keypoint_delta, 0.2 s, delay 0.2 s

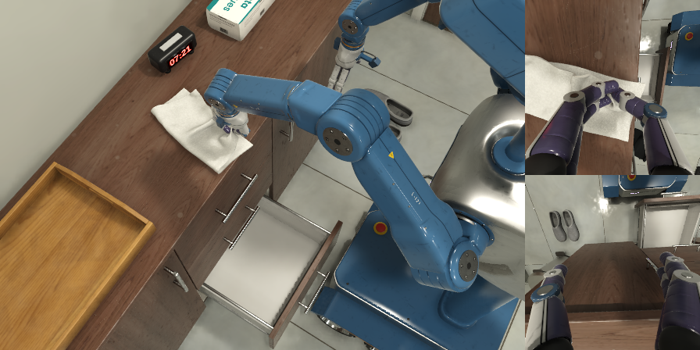R 204 1155 863, 0 100 0, -54 1 -84, 126, tips 0 -75 146, 12 74 147, -12 74 147. L -98 1105 675, -1 98 21, 80 13 -58, 0, tips 0 7 145, 12 0 145, -12 -8 146. Camera 1955, -2 90 44, 100 2 0

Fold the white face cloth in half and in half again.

R500500500i500500500m500500500 L496493492503500499503501499t500485492i500508496m500513494
